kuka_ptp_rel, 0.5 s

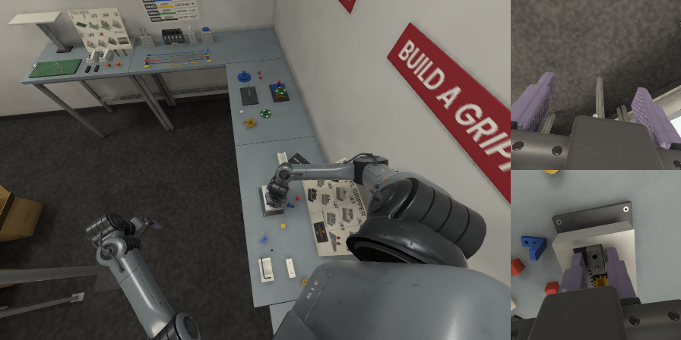R joints 0 49 -36 101 -64 -47 -34, 283 -303 954, 0 0 -100, 67 74 0, 27. L joints 29 -4 -6 70 -4 -99 10, 587 173 1096, 0 0 -100, 0 -100 0, 94. Torso joints 718. Base. Camera 200 -49 1831, 29 -35 -89, -77 -64 0

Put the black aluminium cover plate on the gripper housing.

R: PTP_REL {A1 1.88, A2 6.76, A3 4.46, A4 -3.22, A5 -2.41, A6 9.04, A7 -3.51}
R: GRIP(66.6)
L: PTP_REL {A1 -0.03, A2 0.03, A3 0.02, A4 0.07, A5 -0.01, A6 -0.04, A7 -0.02}
